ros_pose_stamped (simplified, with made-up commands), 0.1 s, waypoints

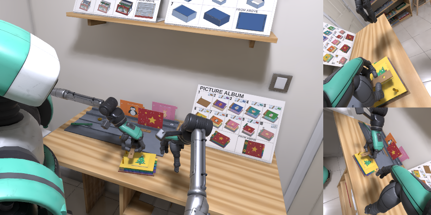R 481 19 168, -1 -2 -100, 6 100 -2, 86, tips 15 -4 124, 24 97 126, 6 97 125, -10 41 66, -21 39 60. L 417 218 69, -2 -3 -100, -86 52 0, 7, tips 18 -31 107, 18 -61 108, 6 -45 63, -10 -43 56, -22 -42 51. Base. Camera 147 -502 679, 42 78 -45, 89 -44 8
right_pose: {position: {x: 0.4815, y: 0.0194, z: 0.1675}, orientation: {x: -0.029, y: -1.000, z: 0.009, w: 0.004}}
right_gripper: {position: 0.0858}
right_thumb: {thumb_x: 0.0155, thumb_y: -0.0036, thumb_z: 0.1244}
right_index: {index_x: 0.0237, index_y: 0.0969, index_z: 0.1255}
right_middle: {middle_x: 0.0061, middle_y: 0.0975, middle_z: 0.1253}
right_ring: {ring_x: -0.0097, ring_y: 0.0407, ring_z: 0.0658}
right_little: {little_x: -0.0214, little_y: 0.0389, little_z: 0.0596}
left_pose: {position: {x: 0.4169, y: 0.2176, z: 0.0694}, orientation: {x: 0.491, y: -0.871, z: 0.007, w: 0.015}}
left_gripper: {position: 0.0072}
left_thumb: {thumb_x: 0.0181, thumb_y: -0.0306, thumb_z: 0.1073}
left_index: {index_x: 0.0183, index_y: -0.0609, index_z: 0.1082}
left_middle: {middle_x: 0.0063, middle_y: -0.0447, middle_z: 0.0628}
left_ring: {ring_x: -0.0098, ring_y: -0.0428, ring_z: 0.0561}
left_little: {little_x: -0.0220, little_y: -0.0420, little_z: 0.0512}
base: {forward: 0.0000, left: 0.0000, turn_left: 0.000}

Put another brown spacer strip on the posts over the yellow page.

right_pose: {position: {x: 0.4809, y: 0.0194, z: 0.1682}, orientation: {x: -0.029, y: -1.000, z: 0.009, w: 0.004}}
right_gripper: {position: 0.0855}
right_thumb: {thumb_x: 0.0155, thumb_y: -0.0035, thumb_z: 0.1244}
right_index: {index_x: 0.0237, index_y: 0.0971, index_z: 0.1255}
right_middle: {middle_x: 0.0060, middle_y: 0.0976, middle_z: 0.1253}
right_ring: {ring_x: -0.0098, ring_y: 0.0409, ring_z: 0.0650}
right_little: {little_x: -0.0209, little_y: 0.0392, little_z: 0.0597}
left_pose: {position: {x: 0.4032, y: 0.2228, z: 0.0669}, orientation: {x: 0.490, y: -0.871, z: 0.007, w: 0.015}}
left_gripper: {position: 0.0000}
left_thumb: {thumb_x: 0.0183, thumb_y: -0.0407, thumb_z: 0.1020}
left_index: {index_x: 0.0199, index_y: -0.0516, index_z: 0.1034}
left_middle: {middle_x: 0.0063, middle_y: -0.0449, middle_z: 0.0635}
left_ring: {ring_x: -0.0099, ring_y: -0.0419, ring_z: 0.0572}
left_little: {little_x: -0.0215, little_y: -0.0416, little_z: 0.0518}
base: {forward: -0.0001, left: 0.0000, turn_left: 0.000}
